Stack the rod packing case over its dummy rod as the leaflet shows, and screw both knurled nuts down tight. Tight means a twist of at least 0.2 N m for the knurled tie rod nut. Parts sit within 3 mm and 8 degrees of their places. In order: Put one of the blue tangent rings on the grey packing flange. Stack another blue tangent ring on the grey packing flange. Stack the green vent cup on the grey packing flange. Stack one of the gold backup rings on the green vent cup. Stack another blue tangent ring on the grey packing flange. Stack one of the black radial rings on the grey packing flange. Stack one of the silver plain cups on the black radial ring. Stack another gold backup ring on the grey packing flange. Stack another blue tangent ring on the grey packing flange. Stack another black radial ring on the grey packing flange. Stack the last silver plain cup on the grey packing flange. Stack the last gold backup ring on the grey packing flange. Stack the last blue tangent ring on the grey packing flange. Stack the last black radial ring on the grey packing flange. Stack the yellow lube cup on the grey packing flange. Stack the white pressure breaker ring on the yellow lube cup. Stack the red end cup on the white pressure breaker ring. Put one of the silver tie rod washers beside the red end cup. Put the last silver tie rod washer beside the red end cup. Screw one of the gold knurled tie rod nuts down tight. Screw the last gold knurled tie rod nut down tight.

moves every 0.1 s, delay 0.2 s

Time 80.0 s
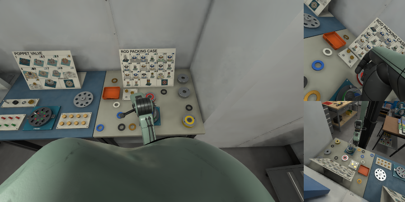C558 R473683345499600501478499597028t520524638i520589640m508552588r486548578e507668244 E534558

R469540487500518500500t501497499i500503499m500500501r500500501
R467541485500518500500
R467540484500518500500t500494499
R472535487500516500500
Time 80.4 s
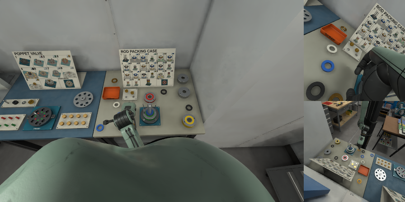C558 R459699339500600501505499600028t521523636i521589637m508552588r487549578e508668241 E534558

R478529491499513501500
R485520494499509501500
R491511496499506500500
R496504497
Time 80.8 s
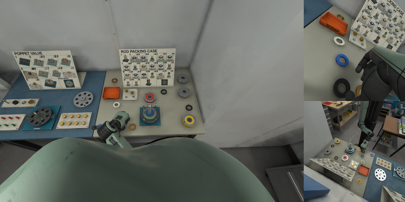C558 R448714334500600500527500596034t521519635i521594637m508552590r487548580e505668245 E534558

hold
hold
hold
R500506501
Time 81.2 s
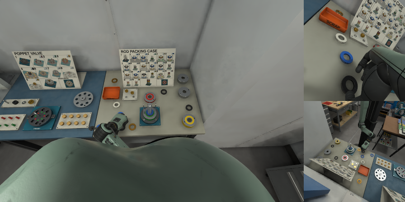C558 R446715333501600500530500595034t521519635i521594637m508552590r487548580e504668246 E534558

R500512501
R500514501
R500514500
R500511500
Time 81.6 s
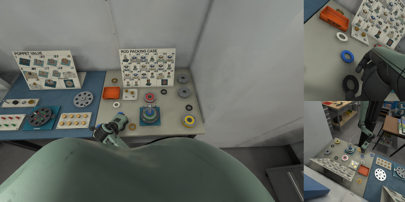C558 R446719333501600500530500595034t521519635i521594637m508552590r487548580e504668246 E534558

R501508500
hold
R500505500500500500500t500502496i500499497
Rt501505494i501495494
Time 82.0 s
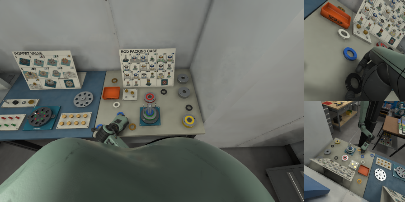C558 R446722333500600500530500595035t521519635i521593636m508552590r487548580e504668246 E534558

hold
Rt501504498i501495498
Rt500501502i500498500m500500499r500500499
Rt500506501i501493499m500500497r500500497
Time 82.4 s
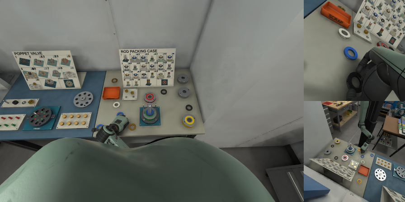C558 R446723333500600500530500595029t522523629i522590631m508552590r487548580e505668245 E534558

Rt500513499i502488497m500499496r500500496
Rt501515497i502486496m500500496r500500496
R500500500t501515495i502485494m500500496r500500496
R501497500t501515493m500500496r500500497
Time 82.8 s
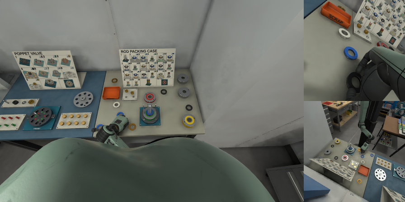C558 R446723333500600500530500595027t521524631i522588631m508552587r487548577e504668245 E534558

R501493500m500500496r500500497
R501489500m500500496r500501497
R500486500
R500484500t502515495m500500496r500501497
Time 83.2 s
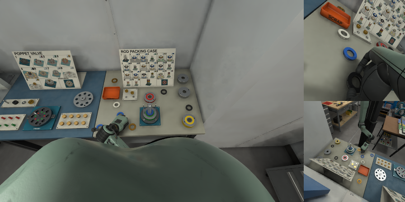C558 R446721333500600500530500595027t521524630i522588631m508552581r487548573e505668245 E534558

R500485500
R500491500m500501497r500501497
R500497500
hold
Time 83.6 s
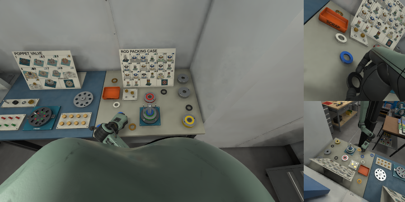C558 R446715333500600500530500595027t522524630i522588631m508552577r487550569e504668246 E534558

Rm500501499r499502499
R501499500
R503494501500498499500
R508488503500495498500
R515479507499491497500
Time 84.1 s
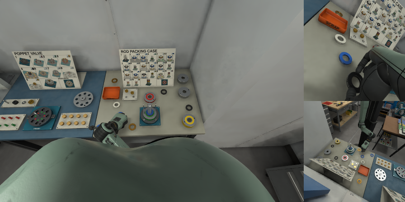C558 R447713333501600500529500596028t523524630i522588631m508554575r486552567e504668245 E534558

R521469510499488496500
R526461511499484494500
R529457512500482493500
R531455512501481493500
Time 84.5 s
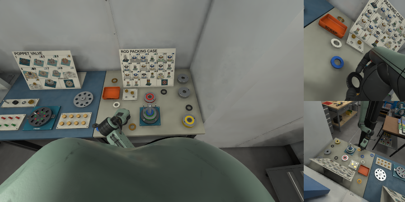C558 R454703337506600499515500599028t523524630i522588631m508554575r486552567e506668244 E534558

R532455512501481493500
R533456512501481492500
R534459514501481492500
R537468516502481493500
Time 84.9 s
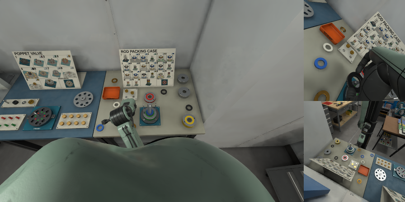C558 R470681343517598505482498598028t523524630i522588631m508554575r486552567e505668246 E534558

R539479517503482493500
R539494515503484494500
R535506512502486495500
R524514509502491496500
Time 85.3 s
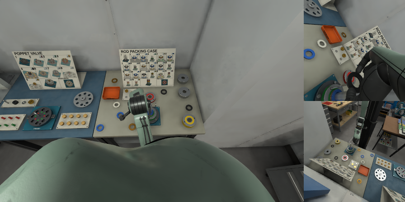C558 R485671350523596513458498591028t523524630i522588631m508554575r486552567e505668250 E534558

R513517506502495497500
R505514503t500515495
R501509501500499500500
R500504500
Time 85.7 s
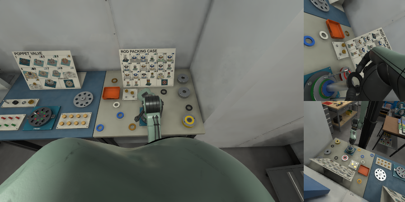C558 R494677354526595518446498584028t523524630i522588631m508554575r486552567e506668248 E534558

hold
hold
hold
R499505501
R500509502
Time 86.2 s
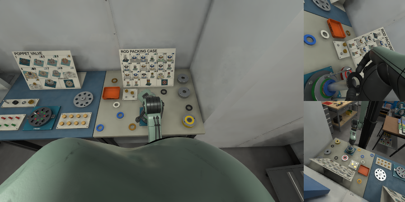C558 R494678354525595518446498584028t522524630i522588631m508554575r486552567e507668247 E534558

R503508503499500502500
R505504504497500505500
R505502503494500510500
R504503503491500514500
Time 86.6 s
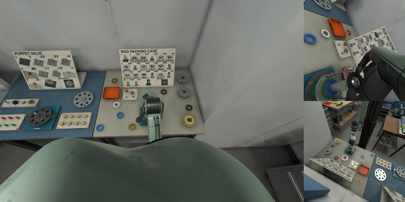C558 R495681355523596517446498584028t522524630i522588631m508554575r486552567e507668248 E534558

R504504503490500516500
R503504502490500516500
R501505501494500510500
R500506500
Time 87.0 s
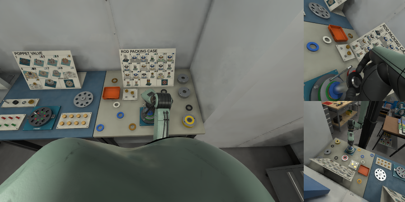C558 R495683355505600506446498584028t523524630i522587630m508554575r486552567e508667254 E534558

R499504499499501501500t498516494
hold
R500500500500500500500
hold
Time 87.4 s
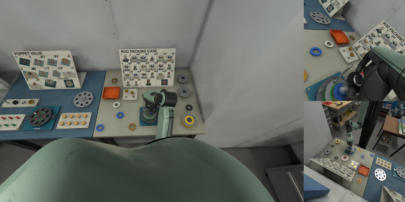C558 R495685355496600500447498585028t522524630i522588631m508554575r486552567e508667255 E534558

hold
R500501501498500503500
R501503501496500507500
R502506502493500512500
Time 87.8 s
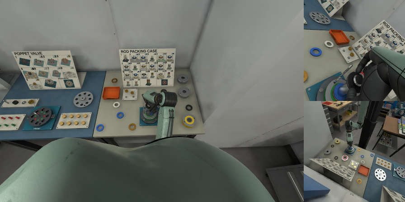C558 R495685355496600500447498585028t521524630i522588631m508554575r486552567e508667255 E534558

R502510502490500516500
R503515503488500519500
R503520503487500520500
R503527502487500520500
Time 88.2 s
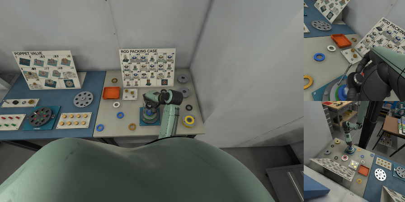C558 R495688355476596488447497585028t521524629i522588631m508554575r486552567e511666262 E534558

R502529502488500519500
R502526502491500514500
R500523501494500509500
R499517501497501504500
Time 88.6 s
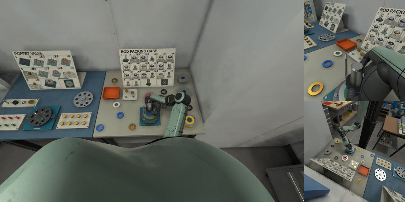C558 R494697354452583472447498585028t521524629i522588631m508554575r486552567e515665266 E534558

R499510501
R499505501
R499502501501500500500
hold
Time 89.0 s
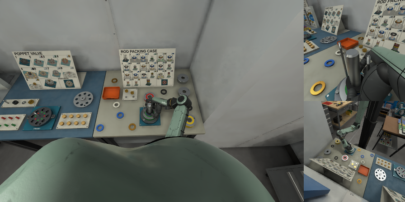C558 R494705354444576467448499585028t521524629i522588631m508554575r486552567e516664268 E534558

hold
Rt501512496i502489496
Rt500504499i500496499
Rt500499500i500501500
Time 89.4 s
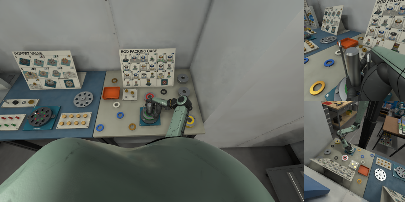C558 R494705354444576468448498585028t521524629i522588631m508554575r486552567e516664268 E534558

hold
R500499500t500499500i500502500
R500499500t500499500
Rt499496503i499503503
